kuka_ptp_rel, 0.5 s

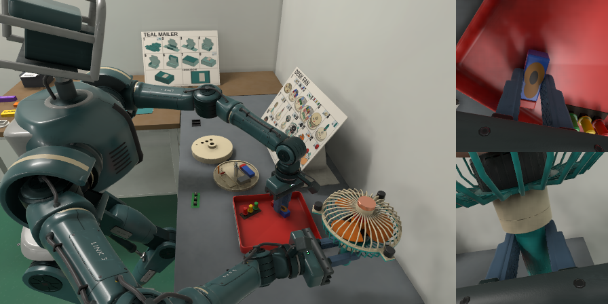R joints 92 56 -121 100 -38 -47 -46, 642 -280 127, 99 13 1, 13 -99 -1, 29. L joints 90 -9 -104 43 100 -81 -11, 557 -52 25, -1 0 -100, -88 -48 0, 21. Torso joints 304. Base. Camera 332 -642 673, 8 80 -59, 100 -10 1

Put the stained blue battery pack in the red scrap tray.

R: PTP_REL {A1 0.02, A2 0.03, A3 0.00, A4 0.05, A5 0.00, A6 -0.02, A7 -0.02}
R: GRIP(0.0)
L: PTP_REL {A1 -0.02, A2 -0.05, A3 0.02, A4 -0.06, A5 -0.01, A6 -0.02, A7 -0.03}
L: GRIP(31.9)
